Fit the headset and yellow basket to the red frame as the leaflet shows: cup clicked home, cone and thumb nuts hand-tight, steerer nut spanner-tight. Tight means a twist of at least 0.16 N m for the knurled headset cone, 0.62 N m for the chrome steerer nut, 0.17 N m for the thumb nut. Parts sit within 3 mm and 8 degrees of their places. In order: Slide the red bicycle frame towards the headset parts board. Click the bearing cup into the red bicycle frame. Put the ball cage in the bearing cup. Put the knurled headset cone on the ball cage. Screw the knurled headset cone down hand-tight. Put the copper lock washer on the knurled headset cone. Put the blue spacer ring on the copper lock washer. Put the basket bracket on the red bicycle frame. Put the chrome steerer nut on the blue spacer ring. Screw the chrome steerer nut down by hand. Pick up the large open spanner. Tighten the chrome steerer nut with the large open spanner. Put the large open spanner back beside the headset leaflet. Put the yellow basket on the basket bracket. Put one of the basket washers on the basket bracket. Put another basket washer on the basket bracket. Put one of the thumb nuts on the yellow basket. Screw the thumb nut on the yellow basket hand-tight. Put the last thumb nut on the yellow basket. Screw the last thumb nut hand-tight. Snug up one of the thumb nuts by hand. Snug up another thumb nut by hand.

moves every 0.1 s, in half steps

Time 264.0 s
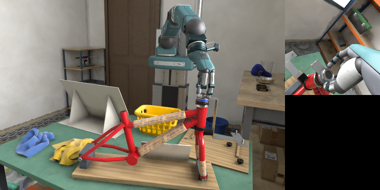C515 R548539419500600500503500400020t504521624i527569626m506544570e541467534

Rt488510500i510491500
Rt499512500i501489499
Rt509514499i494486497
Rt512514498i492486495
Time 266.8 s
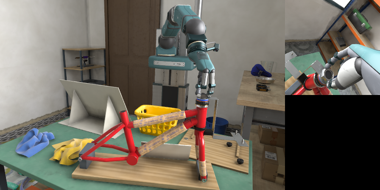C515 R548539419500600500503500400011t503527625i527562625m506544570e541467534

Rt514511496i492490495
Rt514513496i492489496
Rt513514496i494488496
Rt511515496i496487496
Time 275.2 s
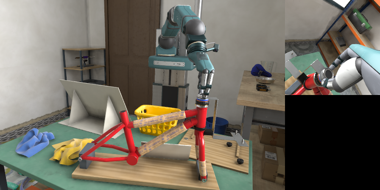C515 R548539419500600500503500400018t516523624i515567625m506544570e541467534

Rt500495500i499505500
Rt494497500i506503500
Rt486502500i514498500
Rt481507500i518493500
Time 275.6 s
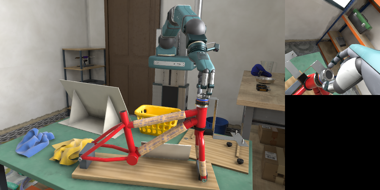C515 R548539419500600500503500400022t507520625i524570626m506544570e541467534

Rt484510500i513491500
Rt494511500i504490499
Rt505513499i496488497
Rt511515498i492486496
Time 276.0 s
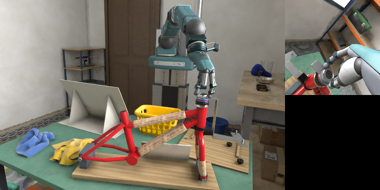C515 R548539419500600500503500400006t497531624i532560625m506544570e541467534

Rt513509500i493489497
Rt513508500i493490497
Rt514508499i493490496
Rt513509498i492490496
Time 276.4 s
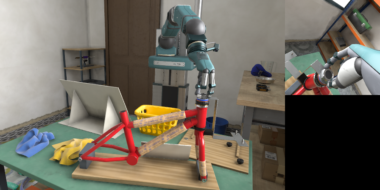C515 R548539419500600500503500400009t501528625i529561626m506544570e541467534

Rt514510497i492490495
Rt514511496i491490495
Rt514513496i492489495
Rt513514496i493488496
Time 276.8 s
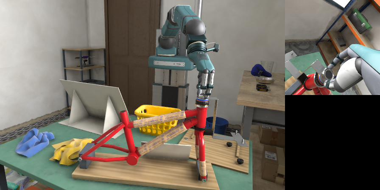C515 R548539419500600500503500400015t511524624i519565625m506544570e541467534

Rt511515496
Rt505499499i498501500
Rt502496499i499504500
Rt501495500i499505500
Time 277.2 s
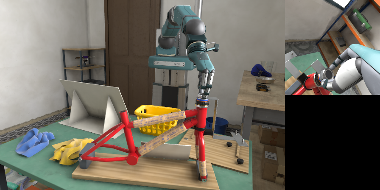C515 R548539419500600500503500400020t516522624i515568625m506544570e541467534

Rt497497500i503504500
Rt489500500i511500500
Rt482505500i517495500
Rt482509500i516492500
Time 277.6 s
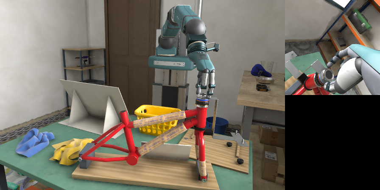C515 R548539419500600500503500400019t503522624i528568625m506544570e541467534

Rt490510500i508491500
Rt501512500i499488499
Rt509514499i493486496
Rt511514499i492486496
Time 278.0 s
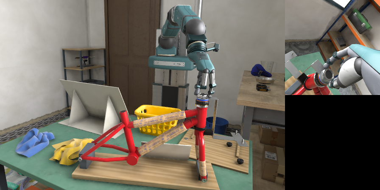C515 R548539419500600500503500400005t498531624i531559625m506544570e541467534

Rt513509500i493490497
R500500500i493491496
Rt514508499i492491496
Rt515509497i492490495
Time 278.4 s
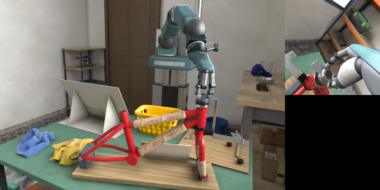C515 R548539419500600500503500400010t502528625i528562626m506544570e541467534

Rt515510496i492490495
Rt515512496i492489495
Rt514513496i493488496
Ri495487496
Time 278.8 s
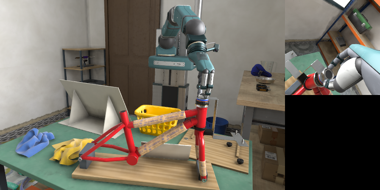C515 R548539419500600500503500400016t512524624i518566625m506544570e541467534

Rt509515496
Rt503498500i497503500
Rt502495500i498505500
Rt499495500i500505500
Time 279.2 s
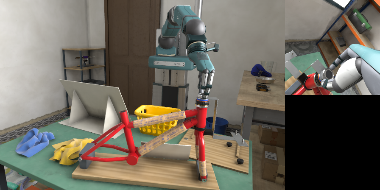C515 R548539419500600500503500400020t516521624i515569625m506544570e541467534

Rt492498500i507502500
Rt485503500i515497500
Rt481508500i518492500
Rt487510500i512491500
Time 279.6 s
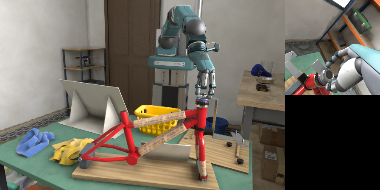C515 R548539419500600500503500400016t499524625i531566626m506544570e541467534

Rt497511500i503490499
Rt507513499i495487497
Rt511514499i491486496
Rt513509500i493490497
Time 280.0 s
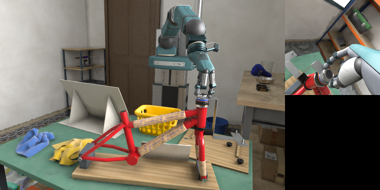C515 R548539419500600500503500400006t498531624i531559625m506544570e541467534

Rt513508500i493490497
Rt514509499i493491496
Rt514510498i492491496
Rt514511497i491490495
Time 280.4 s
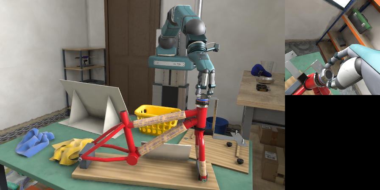C515 R548539419500600500503500400011t504527625i527563626m506544570e541467534

Rt514512496i492489495
Rt514513496i493488496
Ri494487496
Rt510515496
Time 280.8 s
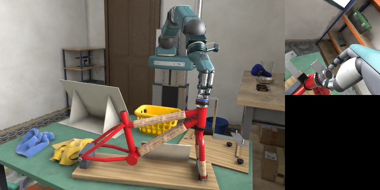C515 R548539419500600500503500400016t514524625i516566626m506544570e541467534

Rt504499499i497502500
Rt502496499i499505500
Rt501495500i499505500
Rt495497500i504503500
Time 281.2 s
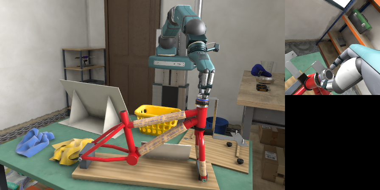C515 R548539419500600500503500400022t516520624i514570626m506544570e541467534

Rt487501500i512499500
Rt482506500i518494500
Rt483509500i515492500
Rt492510500i507491499
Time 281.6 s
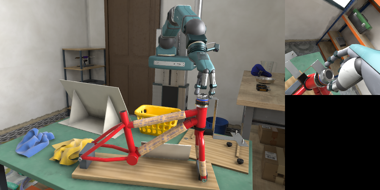C515 R548539419500600500503500400014t497525625i533565626m506544570e541467534

Rt503513500i498488498
Rt511515499i493486496
Rt514510500i493489497
R500500500i493490497
